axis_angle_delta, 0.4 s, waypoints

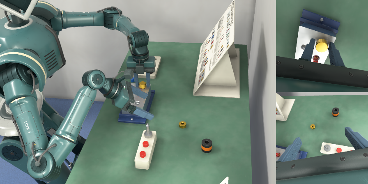R 467 -265 1035, 76 9 -64, 11 -99 0, 110. L 461 11 938, -1 0 -100, 99 -16 -1, 35. Base. Camera 460 -1263 1799, -1 82 -58, 100 -4 -8

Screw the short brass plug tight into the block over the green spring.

left position: 0.0 0.0 0.0; rotation: 0.00 0.00 -1.00 3.7; gripper: 1.6
